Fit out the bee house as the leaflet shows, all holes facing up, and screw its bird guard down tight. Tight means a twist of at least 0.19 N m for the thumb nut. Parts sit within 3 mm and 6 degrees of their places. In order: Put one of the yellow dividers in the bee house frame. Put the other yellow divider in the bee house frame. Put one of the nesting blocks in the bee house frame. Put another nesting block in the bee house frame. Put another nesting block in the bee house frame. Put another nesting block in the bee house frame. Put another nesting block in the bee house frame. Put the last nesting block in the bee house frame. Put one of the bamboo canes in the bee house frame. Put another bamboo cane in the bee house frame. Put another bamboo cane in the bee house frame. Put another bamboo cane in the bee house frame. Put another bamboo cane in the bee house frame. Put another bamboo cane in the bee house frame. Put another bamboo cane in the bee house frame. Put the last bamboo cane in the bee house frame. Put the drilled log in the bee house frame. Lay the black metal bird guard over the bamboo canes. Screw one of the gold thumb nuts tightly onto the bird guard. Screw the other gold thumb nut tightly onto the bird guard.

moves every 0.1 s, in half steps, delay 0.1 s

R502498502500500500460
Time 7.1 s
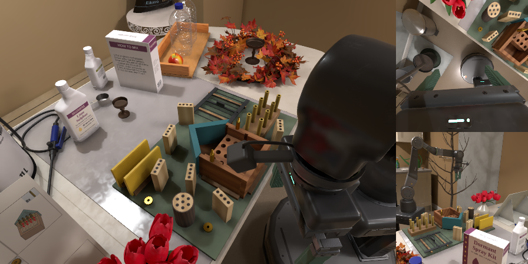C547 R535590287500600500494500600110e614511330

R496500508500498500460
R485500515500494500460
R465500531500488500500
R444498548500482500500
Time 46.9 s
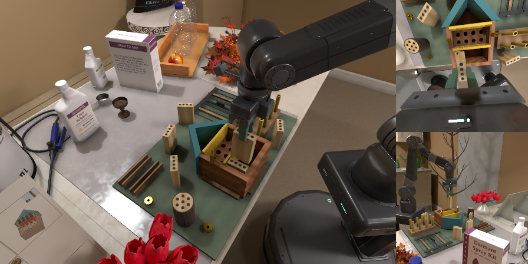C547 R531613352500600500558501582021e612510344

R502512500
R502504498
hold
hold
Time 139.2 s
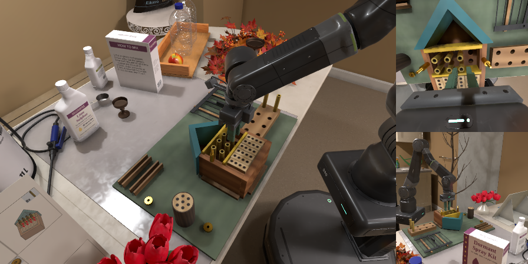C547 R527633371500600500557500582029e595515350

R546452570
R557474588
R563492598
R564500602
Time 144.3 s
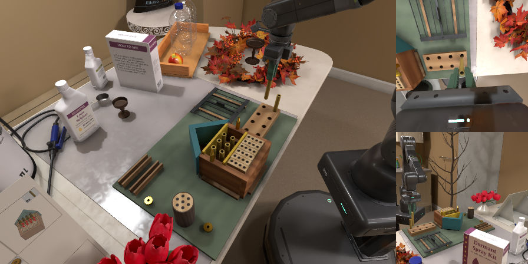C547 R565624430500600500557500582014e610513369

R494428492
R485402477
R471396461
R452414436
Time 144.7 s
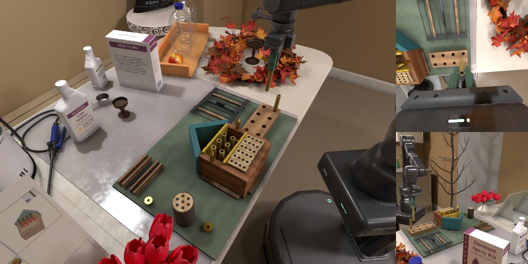C547 R563608427500600500557500582014e617510361

R437442416
R425470403
R422490397
R422500395
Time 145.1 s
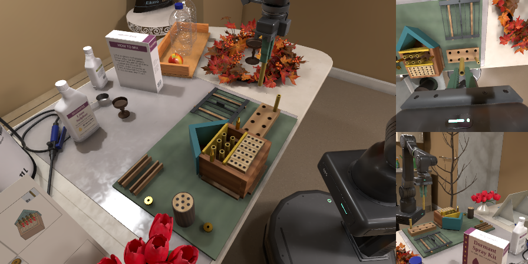C547 R550597412501600501557499582014e618509356

R422504395
R424518399
R429536407
R452570436
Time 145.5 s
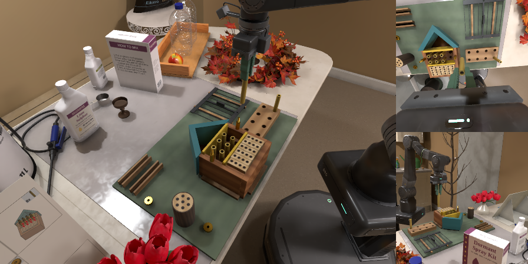C547 R531599388501600501557499582014e609511352

R475600465
R490600488
R498580496
R502554498
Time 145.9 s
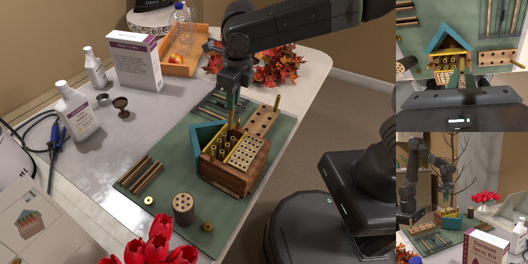C547 R525618381501600500557500582014e599514353

R502532498
R502514500
R502504500
hold
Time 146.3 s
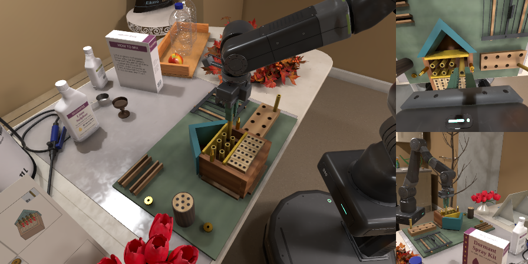C547 R525625381501600500557500582014e597514353

hold
R500502498
R500508498
R502512498
R502516498
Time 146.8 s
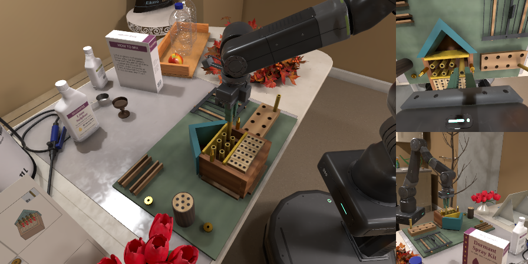C547 R525626381500600500557500582014e596515353

R502528500
R502540500
R502542500
R502538498
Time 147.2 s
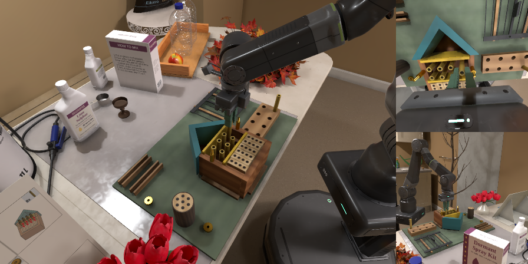C547 R525632381501600500557500582014e592516354

R500528498
R502518500
hold
hold
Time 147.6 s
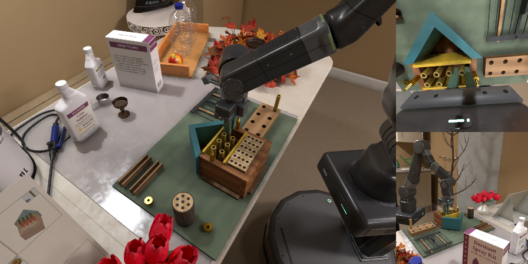C547 R525639381501600500557500582014e588518354

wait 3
R502500500
hold
hold
R502500500500500500514
R502500500500500500507
hold
hold
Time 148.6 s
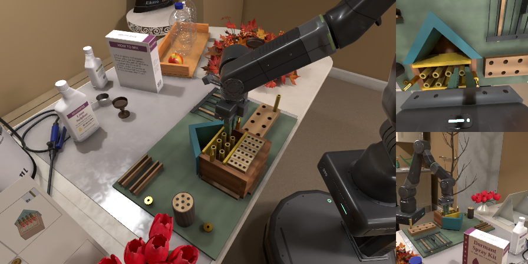C547 R525639381500600500557500582017e588518354

hold
hold
R502492498
R502478498
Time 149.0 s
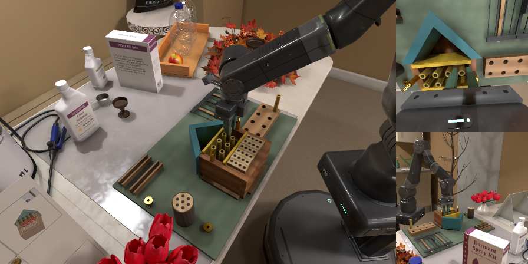C547 R525639381500600500557500582021e588518354

R502456500502500502509
R504430502
R518414513500500500500
R537412531
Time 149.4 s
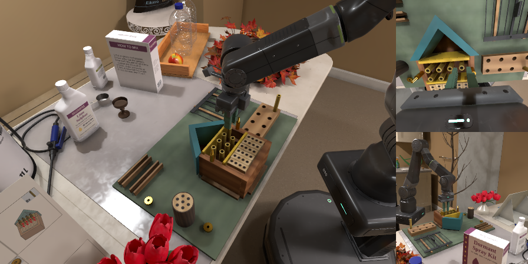C547 R526627382500600501557500582030e598514353

R560434550
R578466567
R587490577
R589498581
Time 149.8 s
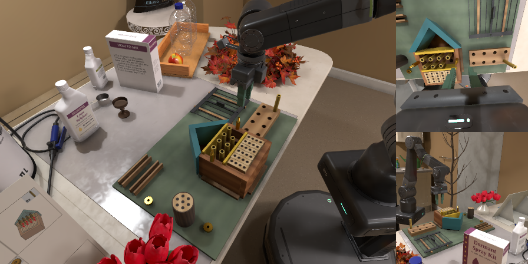C547 R538616391500600500557500582030e609511354

R591500581
R591502579
R591506579
R591514579
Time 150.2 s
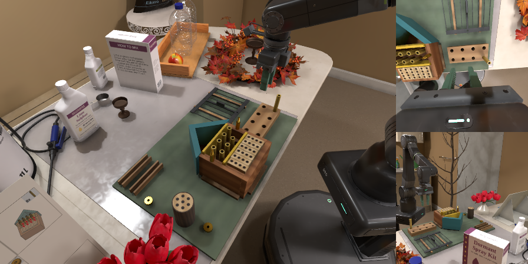C547 R557616409499600500557501582030e617509357

R578530569
R554552548
R529566527
R510568510
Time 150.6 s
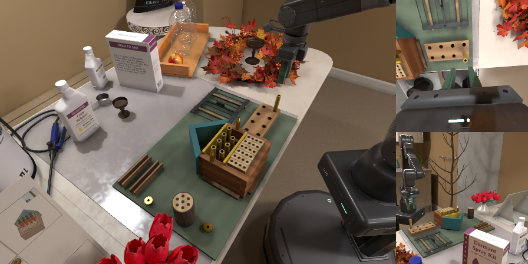C547 R574622423499600500557501582030e618510362

R502554500
R500536498
R500520498
hold
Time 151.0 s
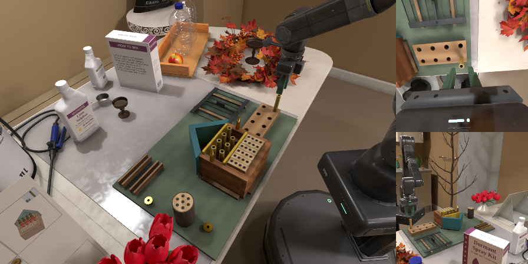C547 R575634424500600500557500582030e612512368

hold
hold
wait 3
R498498498
hold
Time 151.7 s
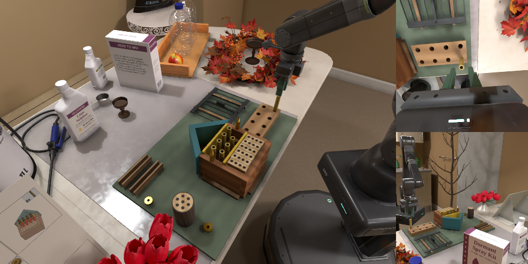C547 R575635424500600500557500582030e611512368

R500500498
hold
R502502498
R500512498
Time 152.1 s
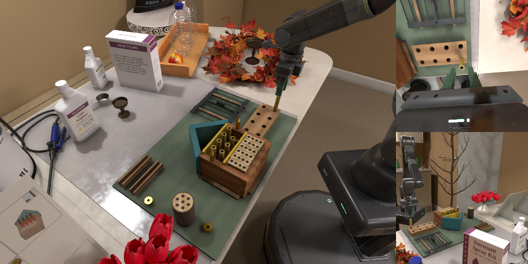C547 R575635424500600500557500582030e611512368

R498522500
R498528500
R500528498
R500516498
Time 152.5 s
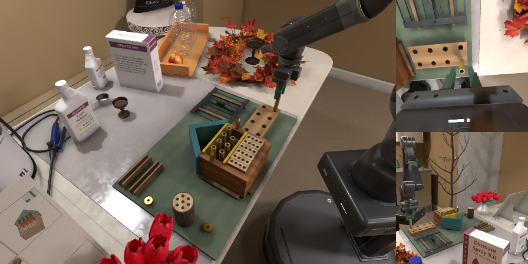C547 R575641424500600500557500582030e608514371

R500504498
hold
R502498498500500500478
hold
hold
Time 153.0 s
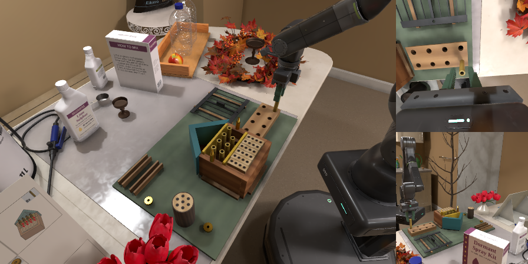C547 R574642424500600500557500582030e607514372

hold
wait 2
R500498498
R500488498
R500476498
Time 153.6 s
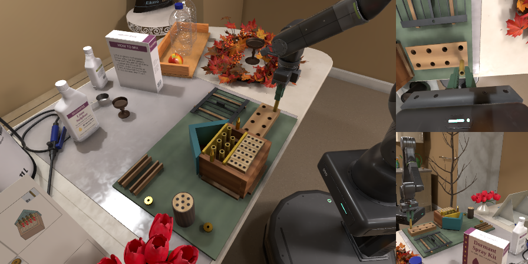C547 R574642424500600500557500582014e607514372

R500456498
R502438498
R502430498
R502438498
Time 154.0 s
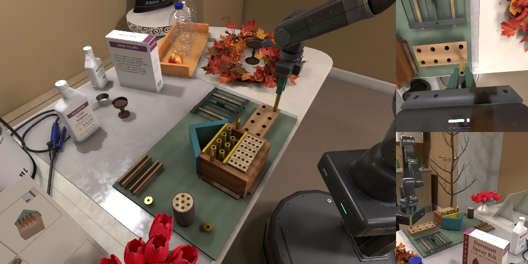C547 R574633424500600500557500582014e613512367

R500462498
hold
hold
hold
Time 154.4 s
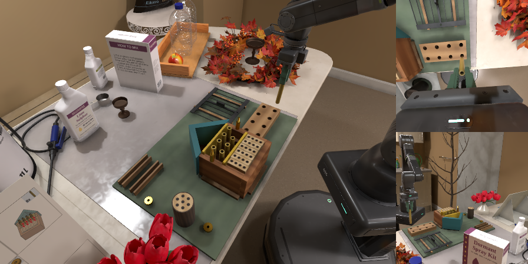C547 R575624424500600500557500582014e617510363

R498464498
R496428492
R485404475
R469396459
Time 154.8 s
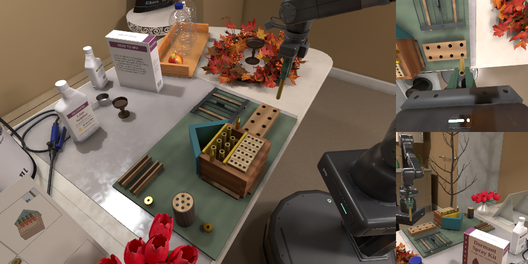C547 R574617423500600500557500582014e620509359

R448414438
R431442419
R417472409
R413492403
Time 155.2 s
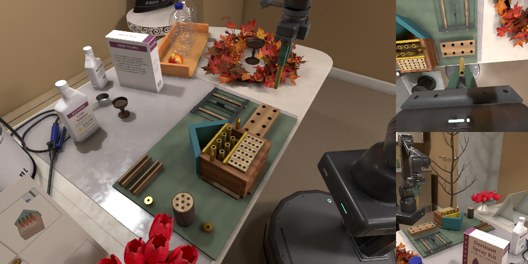C547 R561598409500600501557499582014e626508351

R411500401
R412502399
R415516403
R423534413
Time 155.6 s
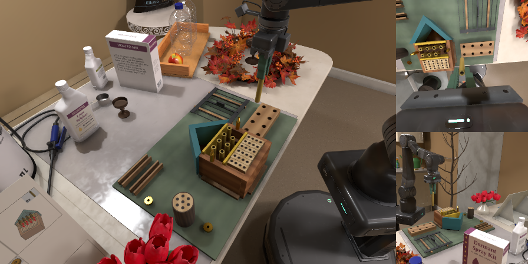C547 R544597391500600501557499582014e622508350

R446570440
R471600467
R489600486
R498582494
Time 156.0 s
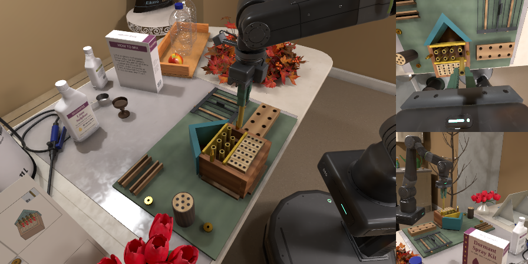C547 R532611377500600500557499582014e609510350

R502556498
R504534500
R502514500
R502504500
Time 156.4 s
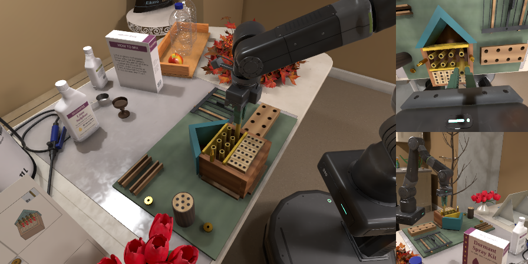C547 R531624377500600500557500582014e603512351

hold
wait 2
R502504500
R500510500
R500514500
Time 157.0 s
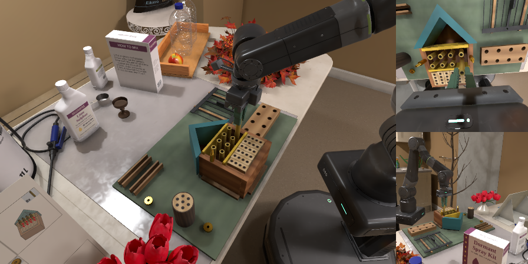C547 R531625377500600500557500582014e602513351

R502516498
R502526498
R500540498
R500544500
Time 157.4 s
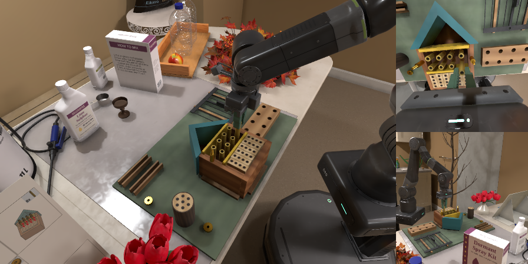C547 R531631377500600500557500582014e597514352

R502538500
R502526500
R502516500
R502508500
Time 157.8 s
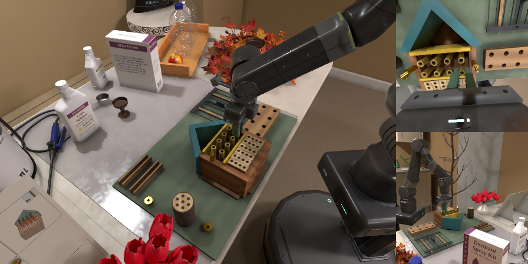C547 R531638377500600500557500582014e593516352

hold
hold
R502500498500500500515
R502500498500500500507
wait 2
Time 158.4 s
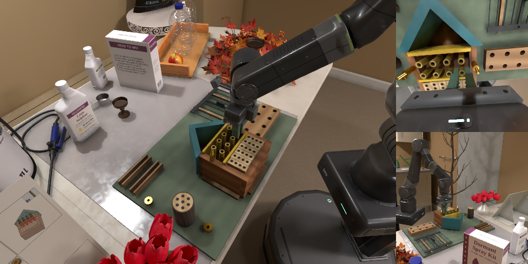C547 R531639377500600500557500582014e593516352

hold
hold
hold
hold
R500492500
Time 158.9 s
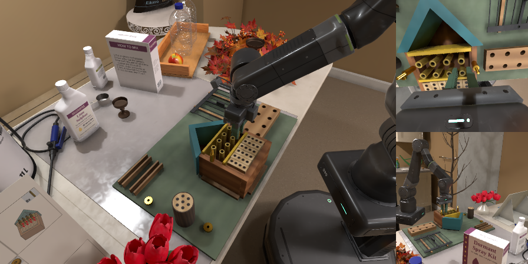C547 R531639377500600500557500582021e593516352

R500478500
R500452500500500500540
R500422498500500500540
R491408484500504500540
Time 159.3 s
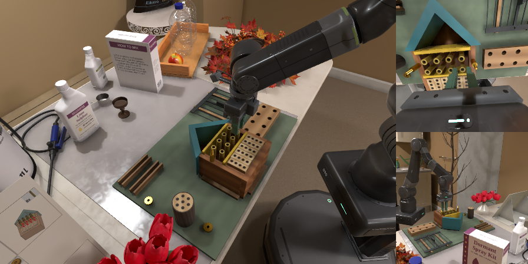C547 R531632377500600500557500582021e596515352

R473410459500510500540
R454434432500514500540
R439466412500518500527
R432490399500520500500
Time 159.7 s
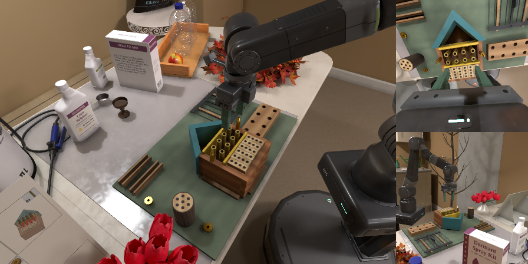C547 R523615366500600500563500577061e603512348

R428498395500522500500
R428500395498522500500
R428502397498522500500
R430510399500520502500
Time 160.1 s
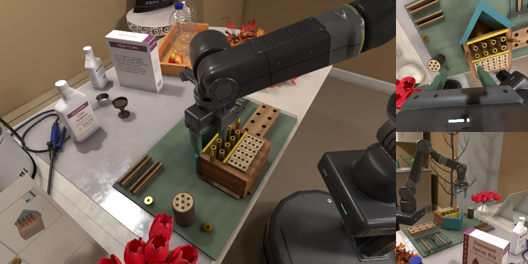C547 R507614344501600500575499566073e592516341

R432520399500520502500
R443540414498518502500
R460566441498512500500
R479580469498506500500
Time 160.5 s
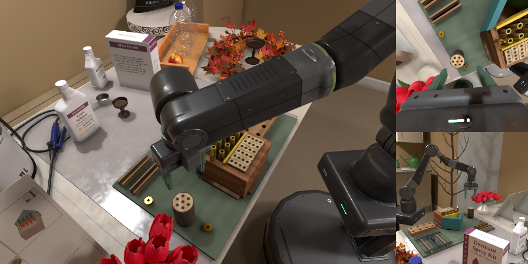C547 R493621324501600501584499555073e579524332

R492578490
R502562500
R504540502500500502500
R502520502
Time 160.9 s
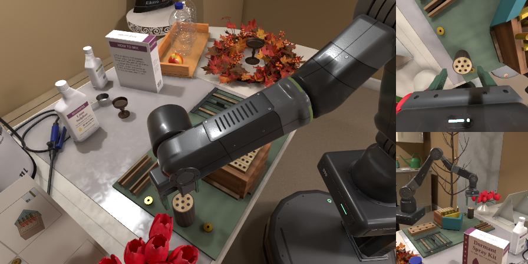C547 R491637322501600500585499553073e570531328

R502506500
hold
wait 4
R502498504
hold
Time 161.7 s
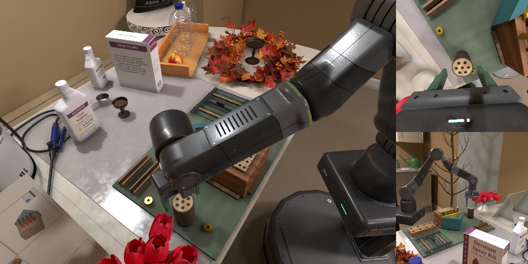C547 R491638322500600500585500553073e570531328

hold
hold
R502510502
R502520502
